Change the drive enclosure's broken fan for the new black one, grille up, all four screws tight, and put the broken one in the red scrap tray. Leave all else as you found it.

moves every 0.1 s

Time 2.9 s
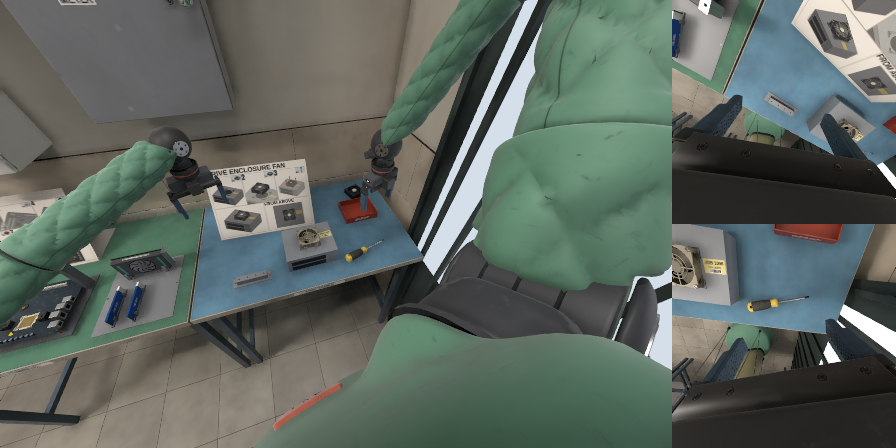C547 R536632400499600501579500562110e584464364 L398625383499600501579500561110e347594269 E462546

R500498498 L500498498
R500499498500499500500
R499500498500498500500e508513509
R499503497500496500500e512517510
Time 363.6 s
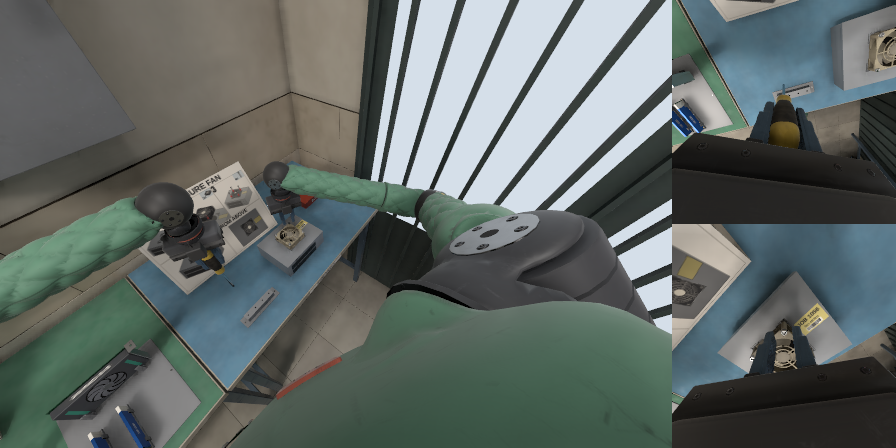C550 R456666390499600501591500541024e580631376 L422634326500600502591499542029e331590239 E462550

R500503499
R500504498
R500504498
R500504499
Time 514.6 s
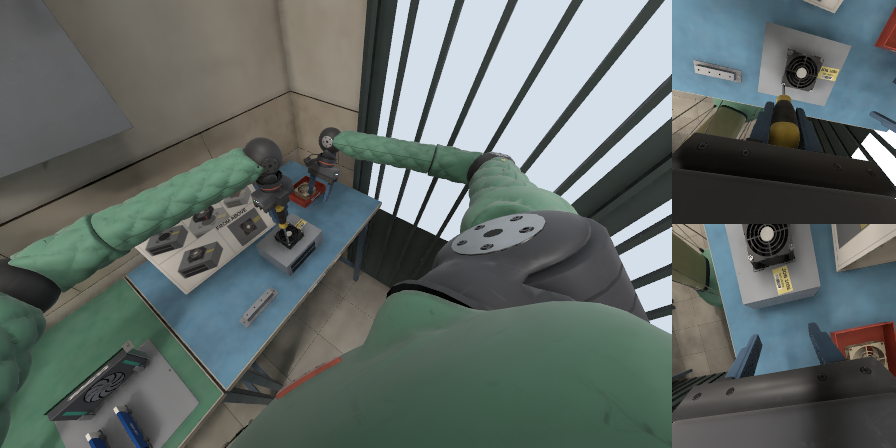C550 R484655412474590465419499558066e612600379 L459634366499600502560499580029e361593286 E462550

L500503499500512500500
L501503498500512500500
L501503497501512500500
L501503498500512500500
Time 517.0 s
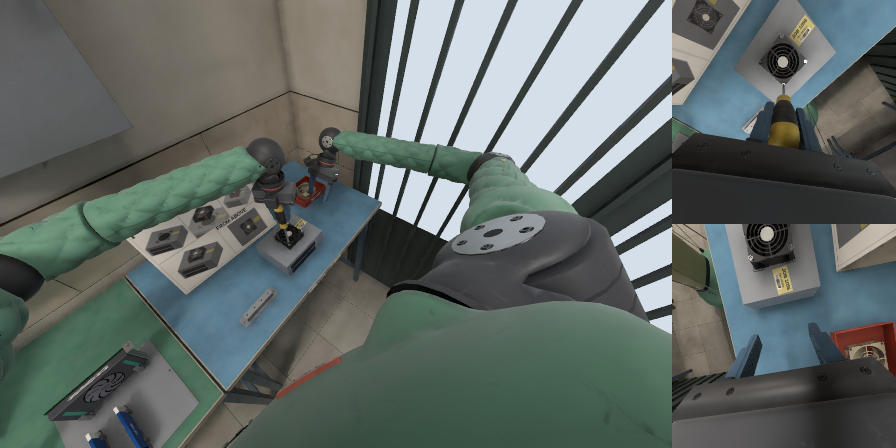C550 R484655412474590465419499558066e612600378 L460634366500600502599500488029e360585289 E462550

L499503497500512499500
L500503497500512500500
L500503499499512500500
L500503499499512500500
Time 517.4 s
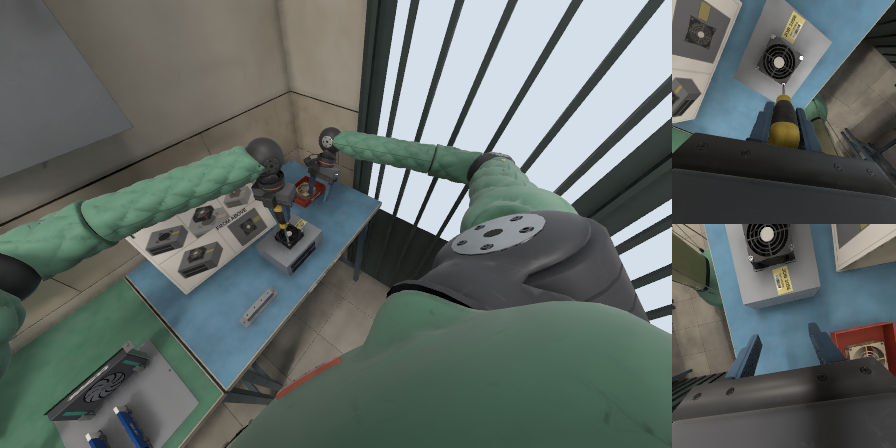C550 R484655412474590465419499558066e612600379 L460634366501600501596499471029e360584289 E462550

L500503497500512500500
L500503497500512500500
L500503497500512500500
L500503497500512500500
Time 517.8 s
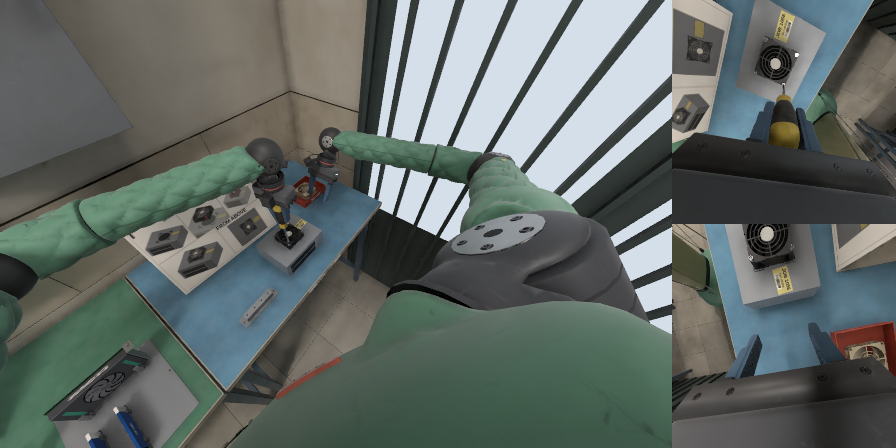C550 R484655412474590465419499558066e612600378 L460634366501600502589500455029e359583289 E462550

L500503497500513500500
L500503499499513500500
L500503499499512500500
L501503497500512501500
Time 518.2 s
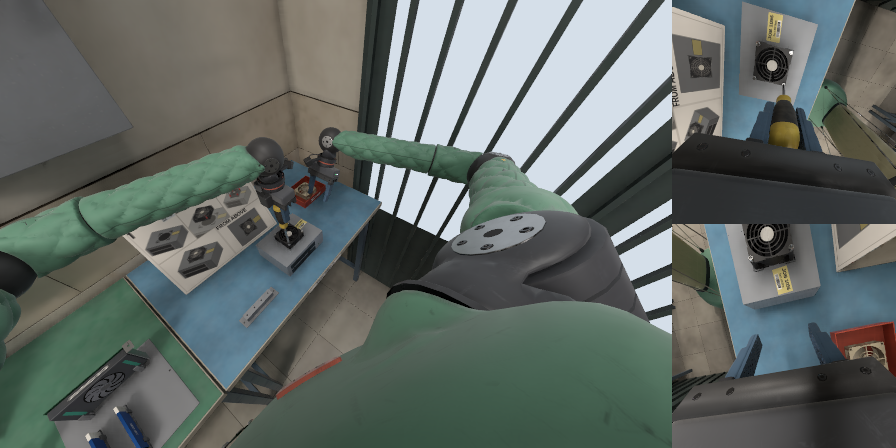C550 R484655412474590465419499558066e612600378 L460634366502600501580499440029e359582289 E462550

L500503497500511500500
L500503497500509500500
L500503497500506500500
L500503497500505500500
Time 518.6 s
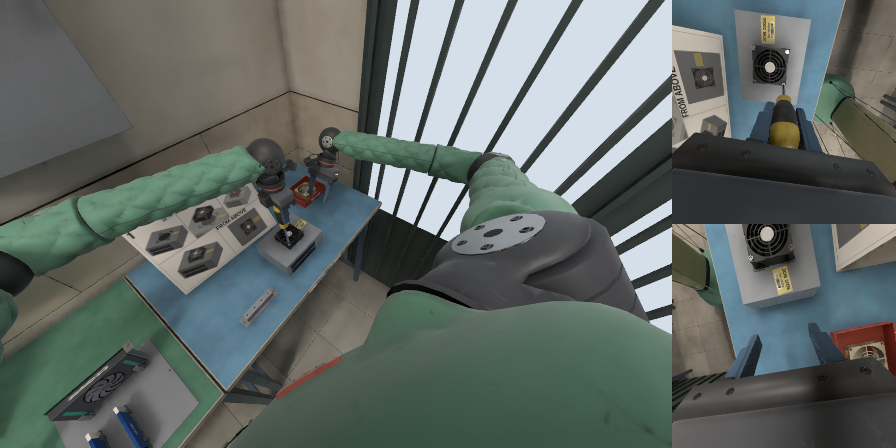C550 R484655412474590465419499558066e612600379 L460634366501600501573500431029e359581289 E462550

L500503499499505500500
L500503499499504500500
L500503497500504500500
L500503496501504500500
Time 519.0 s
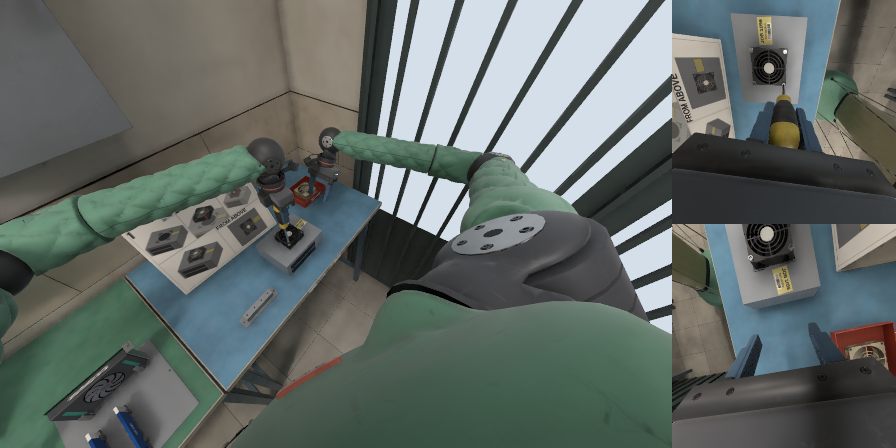C551 R484655412474590465419499558066e612600378 L460634365501600501568500427029e359581289 E462550

L500503497500504500500
L500503499499505500500
L500504499499505500500
L500503497500504500500
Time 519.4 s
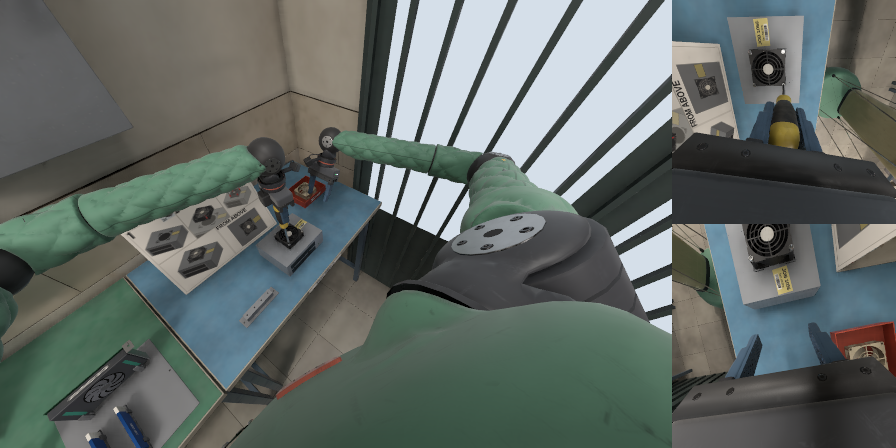C550 R484655412474590465419499558066e612600379 L460634366501600500564499423029e359580290 E462550

L500503496501505500500
L500503497500508500500
L500503498499510500500
L500503498499512500500
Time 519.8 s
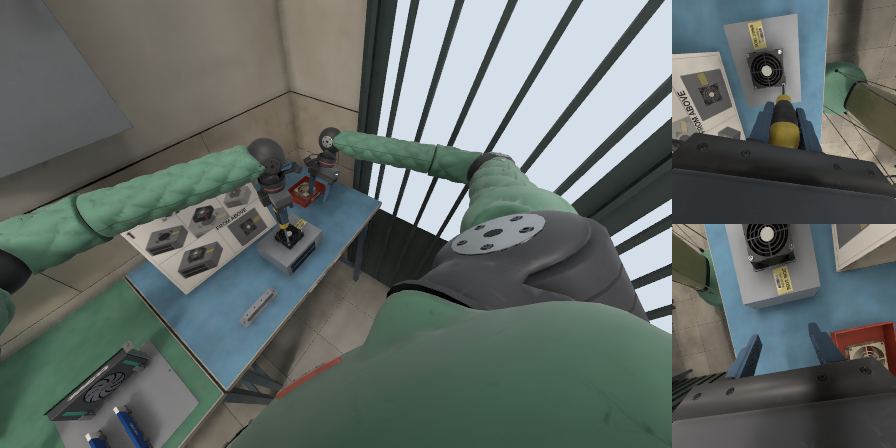C550 R484655412474590465419499558066e612600379 L461634365501600501555500416029e359580289 E462550

L500503497500512500500
L500503497500512500500
L499503497500512500500
L500503498499513500500
